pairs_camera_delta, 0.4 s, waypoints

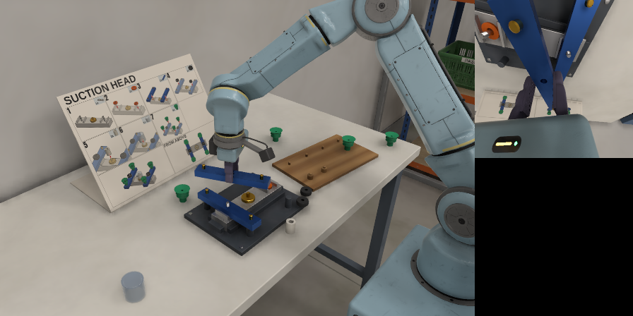R -17 41 985, 0 85 53, -30 50 -81, 29. Base. Camera 1535, 0 -85 -53

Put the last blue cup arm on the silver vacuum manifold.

position x=+72 y=-28 z=+43 rotation rx=+0.1 ry=+20.3 rz=+12.6 grip=-8 | base forward=+0 left=+0 turn_left=+0.0
